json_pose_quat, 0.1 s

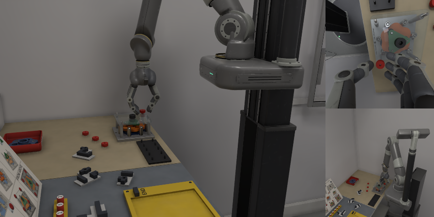R 367 -210 96, 0 0 -100, 100 -2 0, 31, tips 0 -28 176, 30 26 178, 0 26 178, -30 26 178. Base. Camera 500 1081 467, -16 -95 -28, -99 16 2
{"arm": {"position": [0.367, -0.210, 0.096], "rotation": [0.001, 0.715, 0.700, -0.001], "gripper": 0.031, "thumb": [0.000, -0.028, 0.176], "index": [0.030, 0.026, 0.178], "middle": [0.000, 0.026, 0.178], "ring": [-0.030, 0.026, 0.178]}, "base": [0.000, 0.000, 0.000]}

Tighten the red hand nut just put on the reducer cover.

{"arm": {"position": [0.367, -0.211, 0.096], "rotation": [0.001, 0.520, 0.854, -0.001]}}
